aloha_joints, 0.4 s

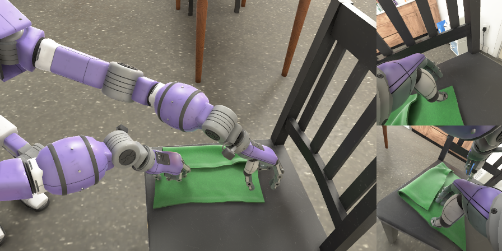R joints 124 -15 -94 52 -110 42 -151, 620 285 473, -8 14 -99, 67 74 5, 41, tips 15 19 124, 24 75 125, 7 75 125, -10 40 66. L joints 115 29 -46 34 33 -50 53, 852 398 500, 25 -15 -95, -72 -69 -8, 41, tips 15 -19 124, 24 -75 125, 6 -75 125, -10 -41 66. Torso joints 5. Camera 980 -135 1221, -41 58 -70, 80 60 2
[2.014, 0.514, -0.802, 0.599, 0.575, -0.879, 0.924, 0.43, 0.015, -0.019, 0.124, 0.024, -0.075, 0.125, 0.006, -0.075, 0.125, -0.010, -0.041, 0.066, 2.166, -0.263, -1.640, 0.916, -1.919, 0.737, -2.639, 0.43, 0.015, 0.019, 0.124, 0.024, 0.075, 0.125, 0.007, 0.075, 0.125, -0.010, 0.040, 0.066, 0.005]

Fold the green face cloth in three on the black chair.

[2.012, 0.516, -0.802, 0.601, 0.575, -0.879, 0.923, 0.44, 0.015, -0.019, 0.124, 0.024, -0.074, 0.125, 0.006, -0.075, 0.125, -0.010, -0.041, 0.066, 2.205, -0.238, -1.633, 0.965, -1.918, 0.773, -2.618, 0.46, 0.014, 0.016, 0.124, 0.024, 0.075, 0.125, 0.007, 0.075, 0.125, -0.010, 0.040, 0.066, 0.005]
